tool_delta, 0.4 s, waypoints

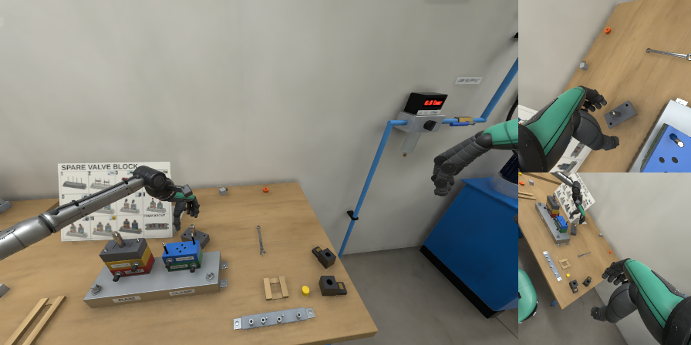R 301 157 190, 0 100 -1, -60 1 80, 62, tips 15 8 124, 21 85 125, 4 85 125, -13 85 122, -28 88 109. L -250 474 457, -6 98 -20, -33 -20 -92, 68, tips 15 -5 125, 21 -88 126, 4 -88 126, -13 -89 122, -26 -87 110. Base. Camera 601, 0 52 85, 100 -1 0

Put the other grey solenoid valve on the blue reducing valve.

R501500499500500500501t500500500i500500500m500500500r500500500 L506482512501500501501t500500500i500500500m500500500r500500500l499496499 B500500499
